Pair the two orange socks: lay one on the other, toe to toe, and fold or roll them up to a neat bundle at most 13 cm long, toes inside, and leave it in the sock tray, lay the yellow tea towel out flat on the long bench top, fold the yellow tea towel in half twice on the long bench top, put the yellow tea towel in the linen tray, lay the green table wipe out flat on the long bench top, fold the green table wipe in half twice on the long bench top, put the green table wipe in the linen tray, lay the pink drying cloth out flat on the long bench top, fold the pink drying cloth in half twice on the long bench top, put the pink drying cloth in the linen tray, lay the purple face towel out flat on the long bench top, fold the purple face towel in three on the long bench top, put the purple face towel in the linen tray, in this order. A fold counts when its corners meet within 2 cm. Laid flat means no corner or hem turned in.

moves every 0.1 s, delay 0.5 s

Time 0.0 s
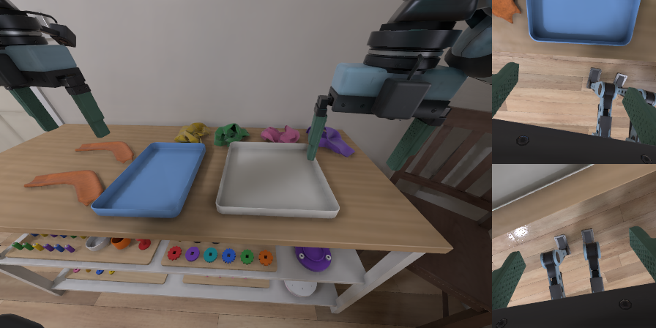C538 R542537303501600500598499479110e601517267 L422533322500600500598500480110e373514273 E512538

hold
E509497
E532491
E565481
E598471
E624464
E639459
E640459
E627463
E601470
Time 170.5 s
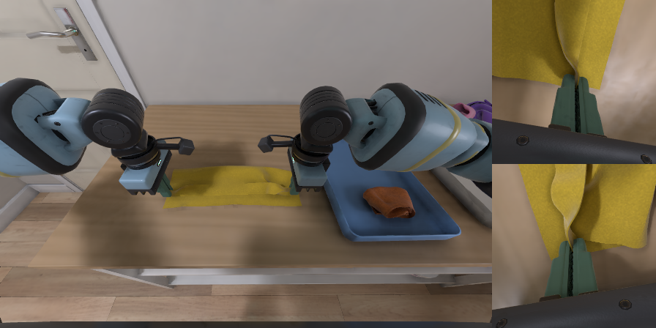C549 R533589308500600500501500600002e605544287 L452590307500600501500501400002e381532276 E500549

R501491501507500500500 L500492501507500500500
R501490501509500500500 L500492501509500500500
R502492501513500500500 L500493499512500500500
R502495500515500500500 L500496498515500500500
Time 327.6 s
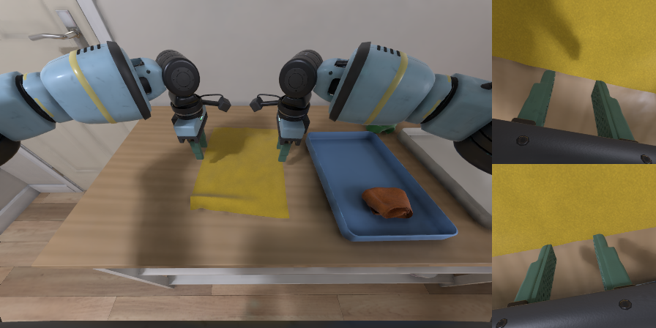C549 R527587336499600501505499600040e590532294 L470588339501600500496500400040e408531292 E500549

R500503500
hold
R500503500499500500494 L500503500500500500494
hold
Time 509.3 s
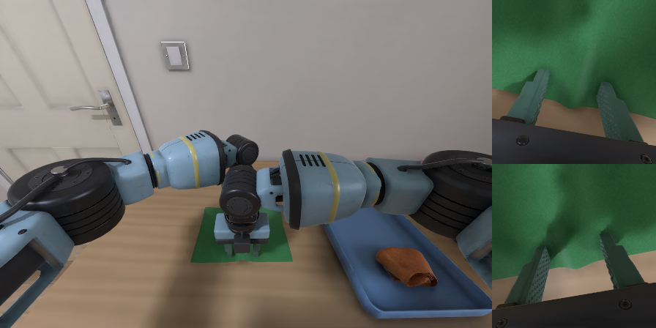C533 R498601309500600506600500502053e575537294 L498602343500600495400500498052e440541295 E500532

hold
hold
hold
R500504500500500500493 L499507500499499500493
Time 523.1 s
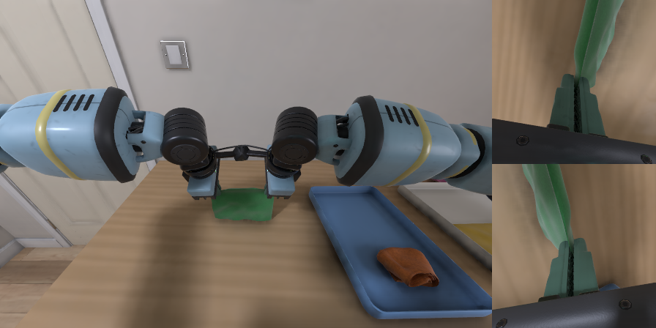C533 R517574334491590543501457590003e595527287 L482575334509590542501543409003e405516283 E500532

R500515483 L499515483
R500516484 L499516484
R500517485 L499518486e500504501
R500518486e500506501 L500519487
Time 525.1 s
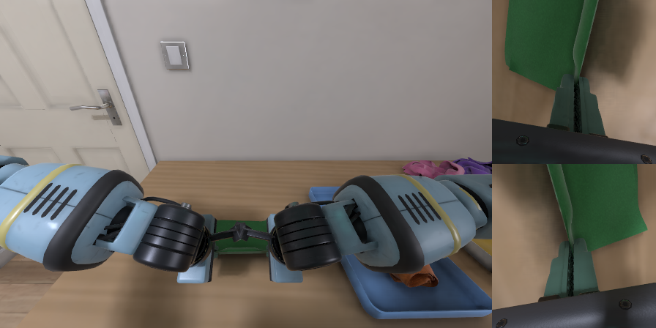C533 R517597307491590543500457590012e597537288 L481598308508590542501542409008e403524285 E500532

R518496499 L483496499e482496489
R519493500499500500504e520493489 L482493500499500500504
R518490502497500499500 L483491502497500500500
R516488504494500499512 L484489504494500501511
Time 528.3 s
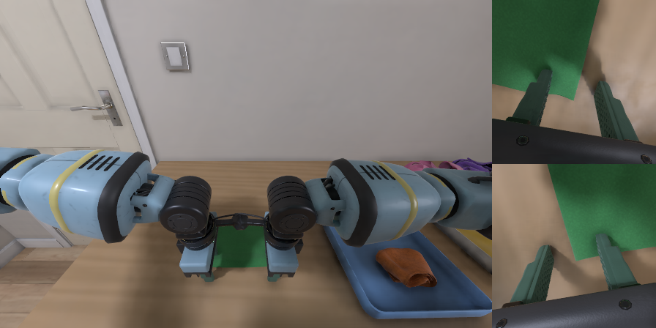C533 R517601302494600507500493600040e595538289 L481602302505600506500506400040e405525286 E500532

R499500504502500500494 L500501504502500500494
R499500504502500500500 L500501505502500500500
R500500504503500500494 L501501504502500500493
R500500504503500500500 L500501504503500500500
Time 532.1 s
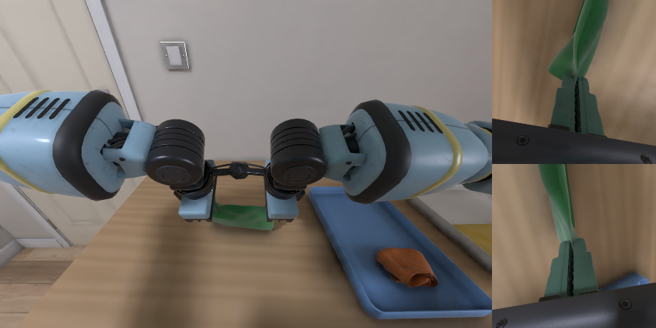C533 R516572324495591542500458591002e594522286 L481573325505591541500542409002e404513281 E500532

R500486513503500500500 L500487512
R500494506502500500500 L500494506502500500500
R500498502
hold
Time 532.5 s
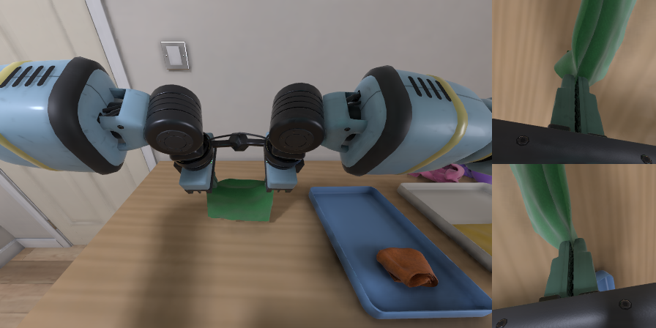C533 R516560334495586550500450586002e592516285 L481560335505587550500550413002e406512281 E500532

hold
hold
hold
hold
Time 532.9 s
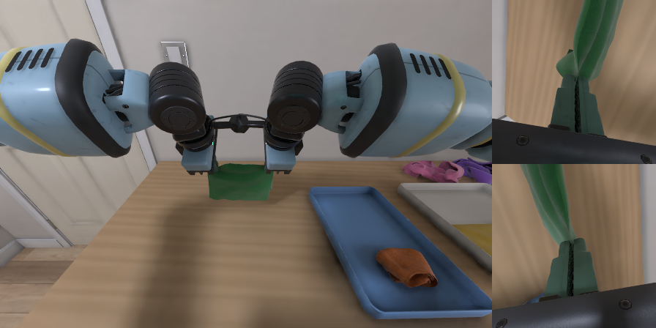C533 R516555339495584553500447585002e591516285 L481556339505584553500553415002e406512282 E500532

hold
hold
hold
hold
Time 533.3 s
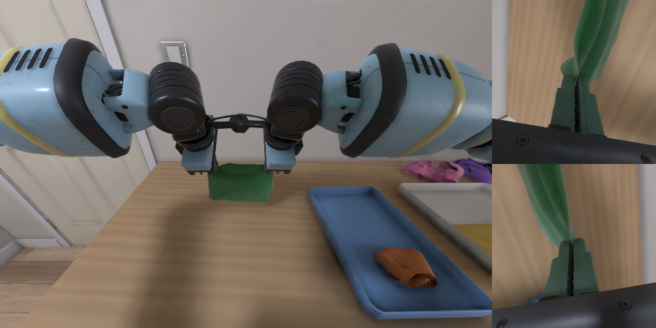C533 R516555339495584553500447585002e591516285 L481556339505584553500554416002e406512282 E500532

hold
hold
hold
hold
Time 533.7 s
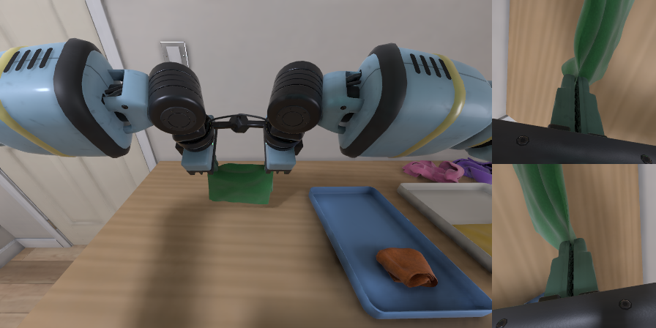C533 R516556339495584553500447585002e591516285 L481556339505584553500553416002e406512282 E500532

hold
hold
B500499500
B500498500
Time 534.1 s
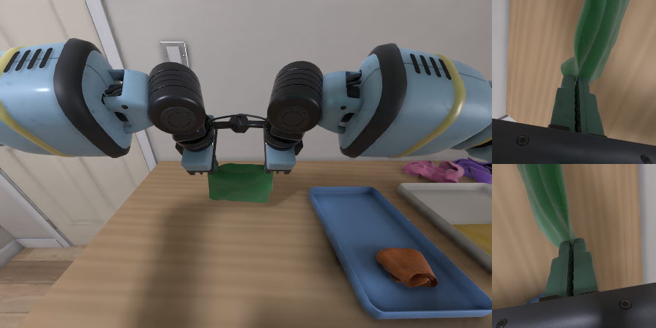C533 R516556339495584553500447585002e591516285 L481556339505584553500553416002e406512282 E500532

B500496500
B500494500
B500491500
B501489500
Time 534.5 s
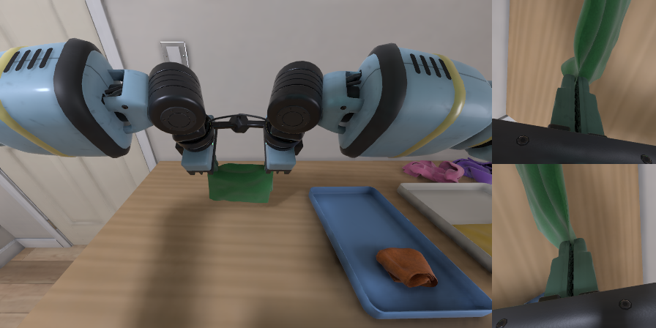C533 R516556339495584553500447585002e591516285 L481556339505584553500553416002e406512282 E500532

B501487500
B501485499
B500483499
B500482500
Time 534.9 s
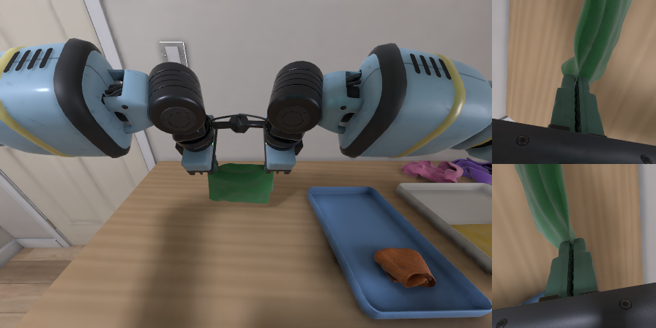C533 R516556339495584553500447585002e591516285 L481556339505584553500553416002e406512282 E500532

B501480500
B501478500
B501476499
B501474499
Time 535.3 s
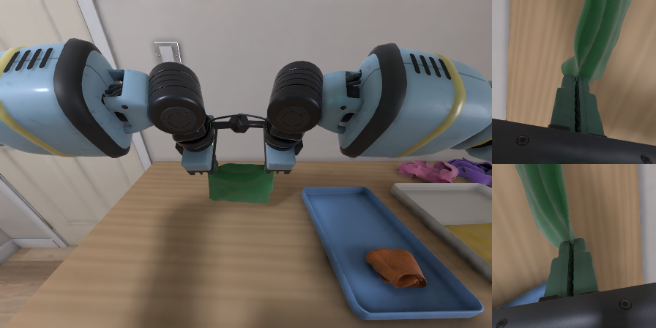C533 R516556339495584553500447585002e592516285 L481556339505584553500553415002e407512282 E500532

B501472500
B501471500
B501470499
B501469499
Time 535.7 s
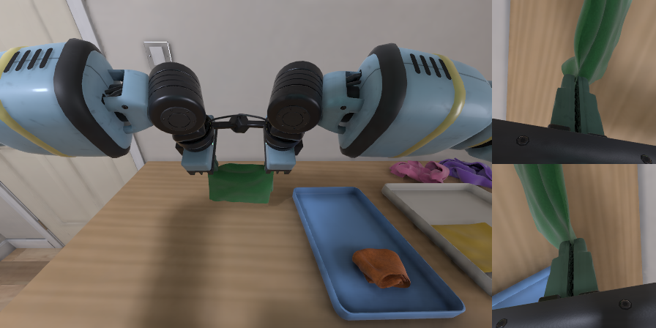C533 R516556339495584553500447585002e591516285 L481556339505584553500553415002e406512282 E500532

B501467500
B501465500
B501464499
B501464499
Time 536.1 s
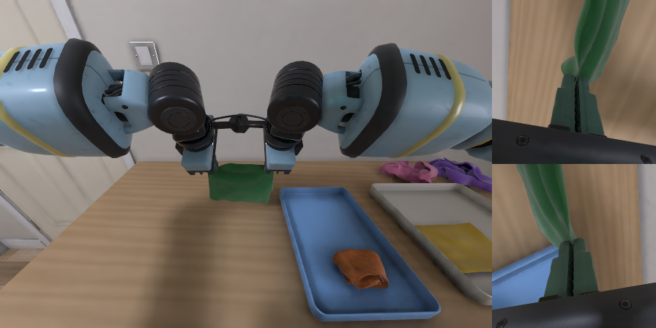C533 R516556339495584553500447585002e592516285 L481556339505584553500553416002e408512282 E500532

B501463499
B502462499
B502461499
B501460500
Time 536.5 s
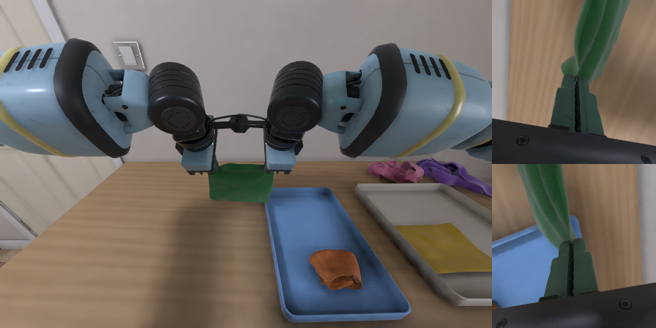C533 R516556339495584553500447585002e593516285 L481556339505584553500553416002e408512282 E500532

B501460500
B501460499
B502460499
B502459499
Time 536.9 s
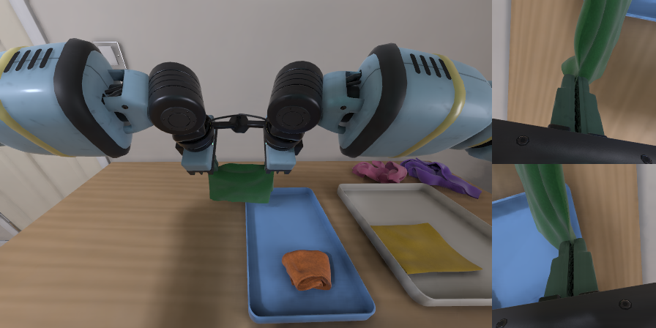C533 R516556339495584553500447585002e593516285 L481556339505584553500554416002e408512282 E500532

B502459499
B501459499
B501459500
B501460500
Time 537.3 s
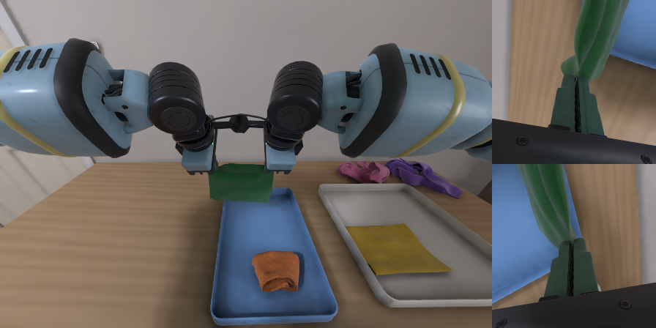C533 R516556339495584553500447585002e591516285 L481556339505584553500554416002e406512282 E500532

B501460499
B501461499
B502461499
B502462499
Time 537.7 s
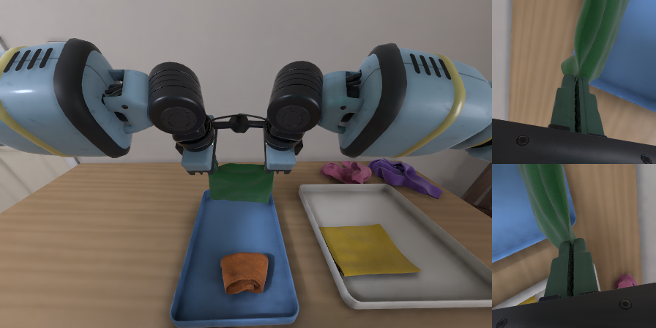C533 R516556339495584553500447585002e593516285 L481556339505584553500553415002e408512282 E500532

B501463500
B501464500
B501465499
B501466499
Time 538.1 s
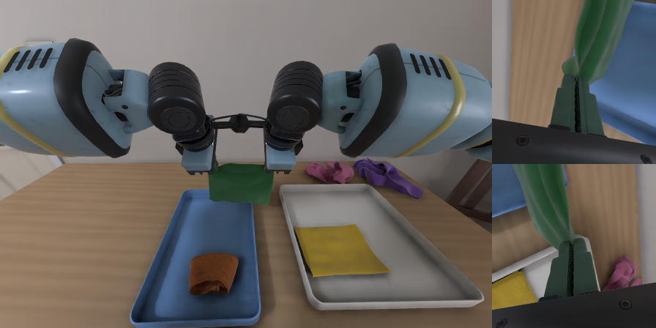C533 R516556339495584553500447585002e593516285 L481556339505584553500553416002e408512282 E500532

B501467499
B502468500
B501469500
B501471500
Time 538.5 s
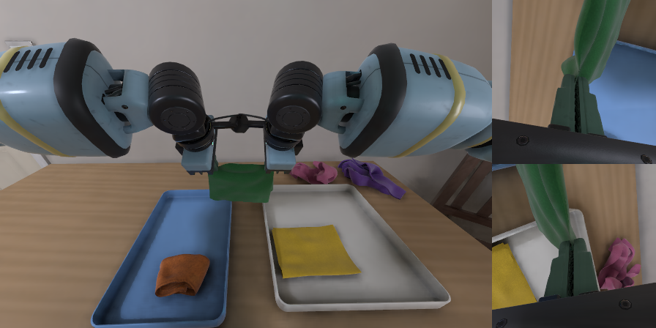C533 R516555339495584553500447585002e593516285 L481556339505584553500554416002e408512282 E500532

B501473499
B501475499
B501476499
B501478500
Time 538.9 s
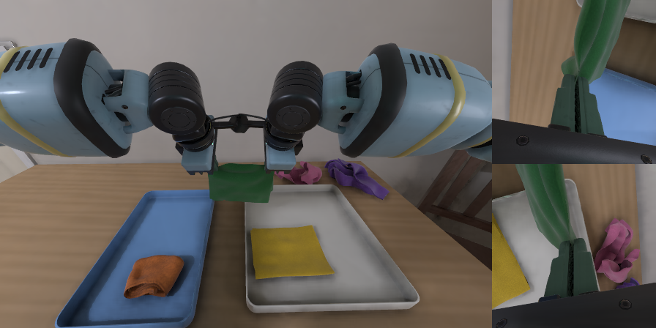C533 R516556339495584553500447585002e592516285 L481556339505584553500554416002e408512282 E500532

B501480500
B500482500
B500483500
B501485500
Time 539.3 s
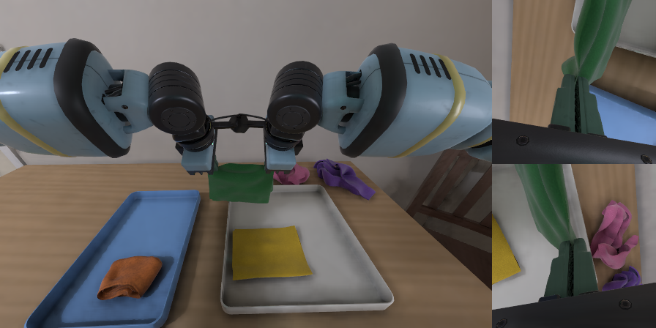C533 R516556339495584553500447585002e591516285 L481556339505584553500553415002e406512282 E500532

B501487499
B500490499
B500492500
B500494500
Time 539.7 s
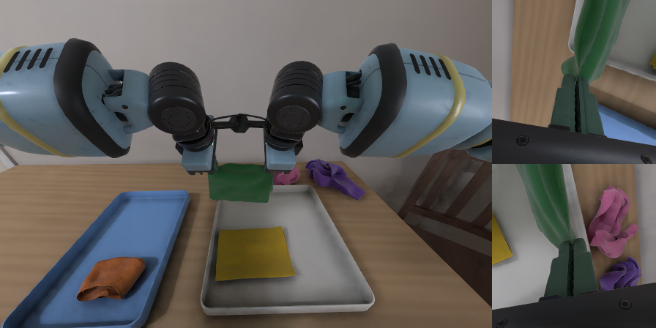C533 R516556339495584553500447585002e591516285 L481556339505584553500553416002e406512282 E500532

B500496500
hold
hold
hold
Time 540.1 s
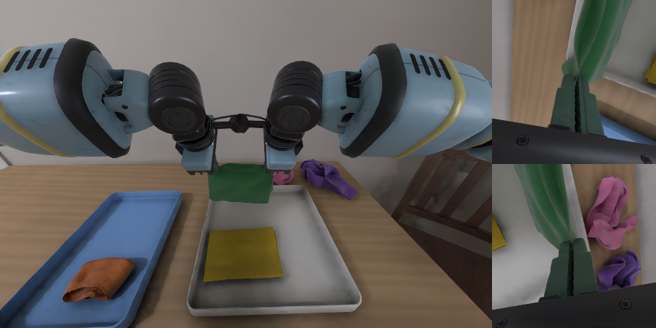C533 R516556339495584553500447585002e591516285 L481556339505584553500553415002e406512282 E500532

hold
hold
hold
hold
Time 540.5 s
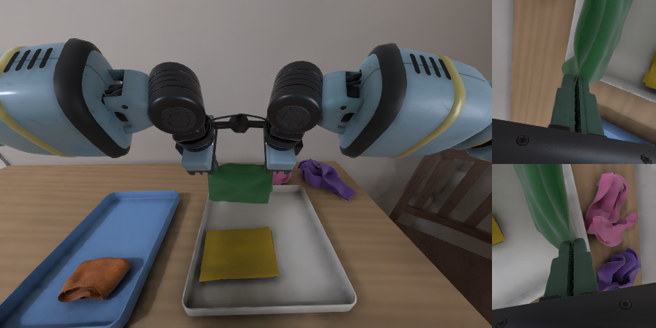C533 R516556339495584553500447585002e591516285 L481556339505584553500553415002e406512282 E500532

hold
hold
hold
hold
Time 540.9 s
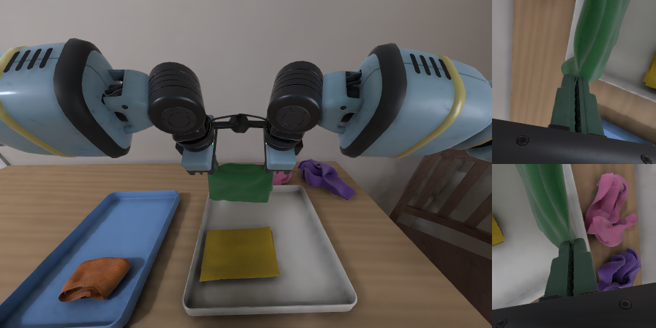C533 R516556339495584553500447585002e591516285 L481556339505584553500553415002e406512282 E500532

hold
R500500506 L500500506
R500500512 L500500512
R500501518500499500500 L500501517500499500500
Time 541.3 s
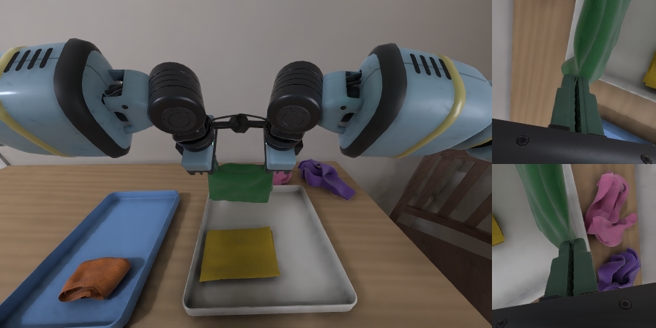C533 R516556339495584553500447585002e591516285 L481556339505584553500553416002e406512282 E500532

R500501521 L501502520
R499500523 L502503522500499500500
R499501522501499500500 L501505522500498500500
R499505520 L500508520
R500509518 L499512518
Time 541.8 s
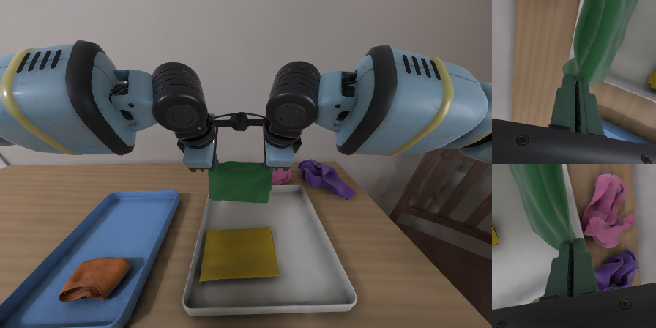C533 R516556344495585553500447585002e589517286 L481556344505585553501553415002e408513283 E500532

R500514514 L499517514e504507504
R501517509 L500520509
R501519503e502506501 L500522503
R500520498 L501523497
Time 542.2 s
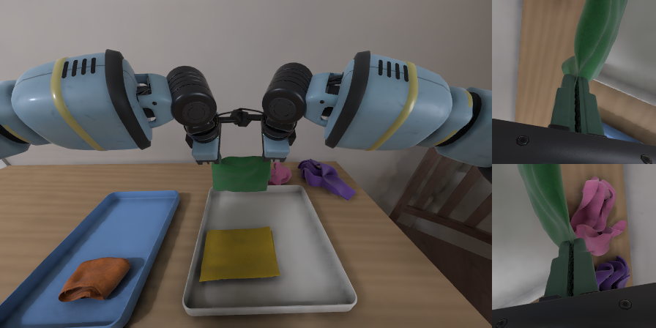C533 R516557354494584553498447584002e586519288 L481559354504585553502553415002e412516286 E500532

R500519493 L501520493
R500517489 L501517490
R501513484 L500513485501500500500
R500509480 L499508481e491497496
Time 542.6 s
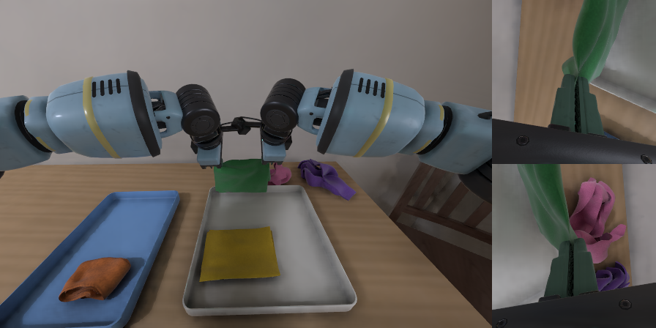C533 R516564357494584554498446584002e585523289 L481567357504585553502553415002e413520288 E500532

R500507478501500500500 L499505479
R500507478 L500505480501500500500
R500508479 L501508481
R500509480501500500500 L501510483501500500500
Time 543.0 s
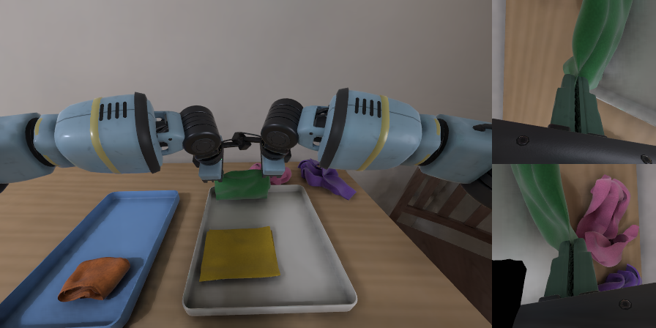C533 R516571353494584554499446584002e587525289 L482574353504584554502554416002e411523287 E500532

R501512481502500500500 L500511485501500500500
R501515483502500500500e508503498 L500512486502500500500
R501516484 L501513486502500500500
R501517485502500500500 L500514486502500500500
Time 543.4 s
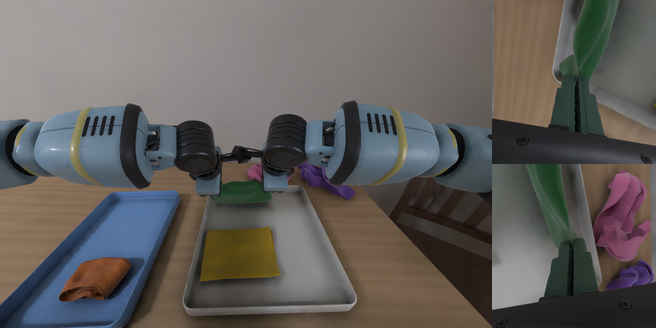C533 R516574343494583555499445584002e591526288 L481577344504583555502555417002e408522286 E500532

R501518487502500500500 L499515488502500500500e498503500
R501519488502500500500 L499517489502500500500
R500519489503500500500 L500517490503500500500
R499519490503500500500 L500517491
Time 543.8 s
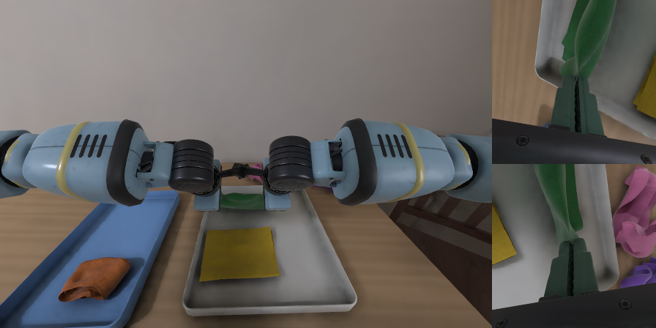C533 R517580336494582557499443582002e594527288 L482582338504582557502557418002e406524286 E500532

R499516493 L500513493502500500500
R500510496501500500500 L501508495
R500505498 L501504498
hold
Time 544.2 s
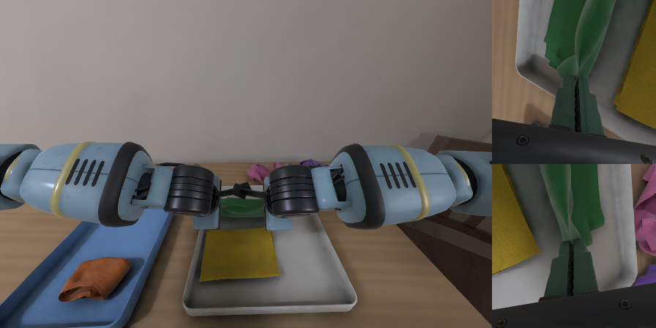C533 R517588330494580560499440580002e595531288 L481589333504580560502560420002e405527286 E500532

hold
hold
R500495503499500500500 L500495502499500500500
R499489507498500500500 L500490505498500500500
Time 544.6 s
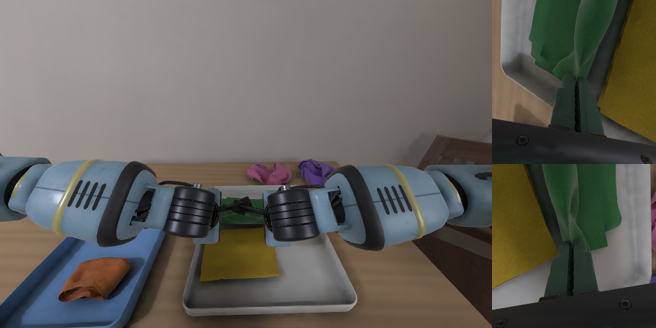C533 R517593328494579561499438579002e595534289 L482593331504579562502562421002e405529287 E500532

R499484510497500500500e499488499 L499486508496500500500
R499482512495500500500 L499483510495500500500e501488498
R500480513495500500500 L499482511495500500500
R499479514496500501500 L500481512496500500500
R500484513495500500500 L500486511495500500500
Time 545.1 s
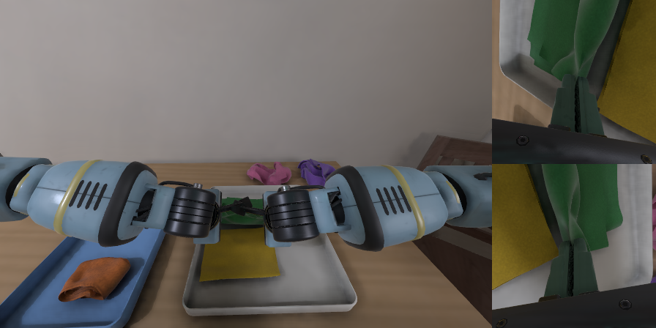C533 R517591330494580560499440580002e594533288 L482591332504580560502560420002e405528287 E500532

R500481515495500500500 L501484512496500500500
R500482515496500500500 L501484513496500500500
R500482515496500500500 L501485513496500500500
R500482516496500500500 L500485514496500500500
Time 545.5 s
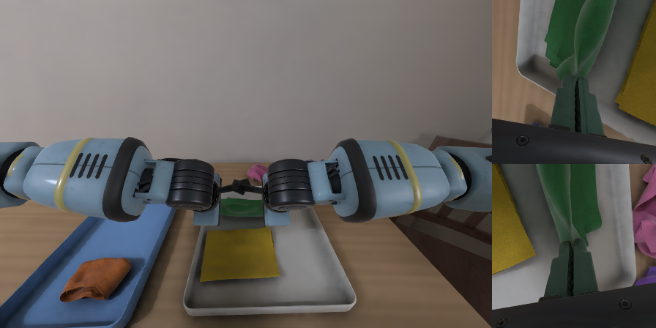C533 R516585335494583555499445583002e593529288 L481586336504583555502555416002e406525287 E500532

R500482516496500500500 L499485514496500500500
R500483516495500500500 L500485515495500500500
R500485516495500500500 L500485515494500500500
R500485517494500500500 L499485516494500500500
